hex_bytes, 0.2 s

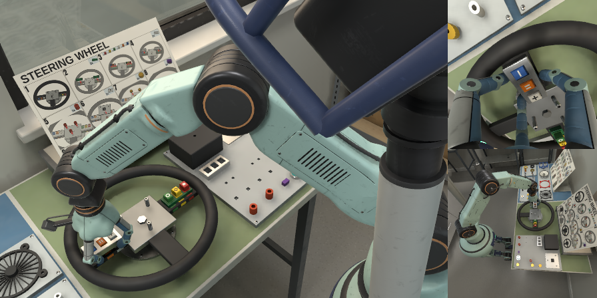R -301 767 525, -5 100 4, 25 -3 97, 53, tips 0 -32 145, 36 20 147, -27 14 145. Base. Camera 823, -3 68 74, 100 5 0

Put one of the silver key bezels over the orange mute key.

8008008008008008008978007D88007E57F58007F38087FF800800800
